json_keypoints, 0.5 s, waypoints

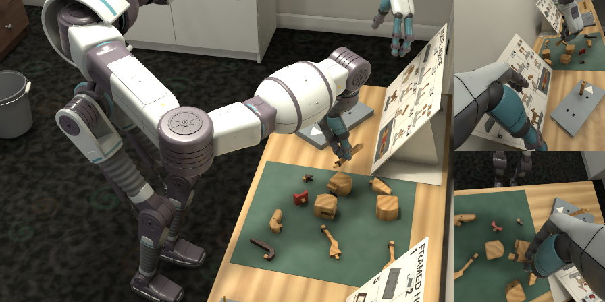R 721 -100 156, 44 -29 -85, -66 54 -53, 0, tips 21 47 153, 25 70 155, 9 56 78. L 715 336 248, -21 -10 -97, -66 75 6, 119, tips 21 14 152, 30 -130 154, 6 -130 154. Camera 1038 -1330 1290, -35 66 -66, 91 41 -7
{"right": {"points": [667.7, -64.7, 257.8, 727.1, -105.0, 161.1, 714.0, -94.2, 150.6], "thumb": [21.3, 46.8, 152.9], "index": [25.1, 69.6, 154.7], "middle": [8.8, 55.9, 78.4]}, "left": {"points": [739.6, 348.4, 365.2, 669.2, 388.5, 252.6, 760.5, 284.1, 244.2], "thumb": [21.4, 13.6, 151.9], "index": [29.9, -129.6, 153.6], "middle": [5.8, -130.1, 154.5]}}

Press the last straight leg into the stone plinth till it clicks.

{"right": {"points": [570.0, 62.7, 264.3, 646.3, 12.1, 186.1, 642.2, 28.3, 174.3], "thumb": [23.6, 62.2, 147.9], "index": [27.1, 54.1, 149.0], "middle": [8.8, 55.4, 79.0]}, "left": {"points": [739.7, 348.7, 365.6, 669.4, 388.8, 253.0, 760.8, 284.4, 244.5], "thumb": [21.4, 13.5, 151.9]}}
